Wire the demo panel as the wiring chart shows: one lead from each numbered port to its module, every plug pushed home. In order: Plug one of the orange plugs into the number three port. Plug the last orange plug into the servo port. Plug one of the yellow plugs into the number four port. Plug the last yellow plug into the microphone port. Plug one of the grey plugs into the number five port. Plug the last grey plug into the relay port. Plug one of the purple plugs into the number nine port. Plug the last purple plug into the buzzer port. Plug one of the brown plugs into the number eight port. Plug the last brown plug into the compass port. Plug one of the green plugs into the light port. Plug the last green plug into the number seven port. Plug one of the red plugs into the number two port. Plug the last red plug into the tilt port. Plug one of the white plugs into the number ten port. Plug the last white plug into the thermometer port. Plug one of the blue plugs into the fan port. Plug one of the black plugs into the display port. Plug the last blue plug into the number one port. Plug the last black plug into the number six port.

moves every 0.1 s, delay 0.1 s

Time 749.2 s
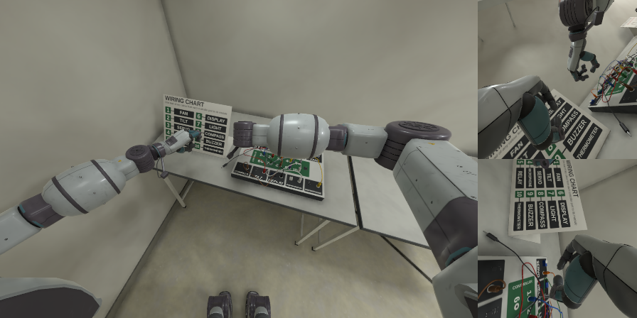C551 R509639394546583530452494588005t524540633i526577635m508554593e608575322 L446636388538570561440569459006t524461633i527423635m509446593e344597257 E500551

R465501498490503516500e485510504 L473491480496501496500e488490473
R465504498491503516500e486512503 L473493478495501496500e489492471
R464508496491503516500e486515501 L471494478495500495500e490491471
R466514497492503516500e486519499 L469492478496500495500e490488470
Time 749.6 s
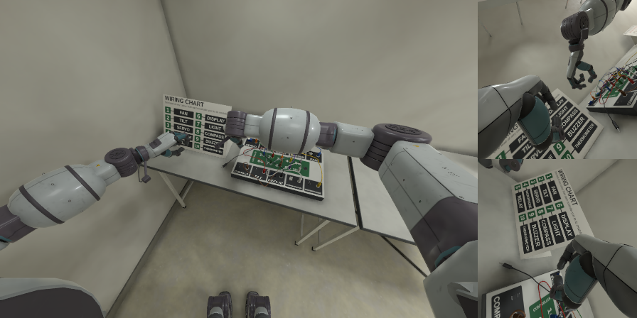C551 R493640393528595516457497590005t524540633i526577635m508554593e601579324 L435633379542571556443569455006t524461633i527423635m509446593e339592246 E500551

R469521498492504516500e488522496 L468491476496501495500e490486468
R478532498492504515500e493526492 L468492475496501495500e489483470
R488537499494503513500e499526488 L468491476497501495500e488476473
R495540500495502511500e503525485 L469491477497501496500e489474475
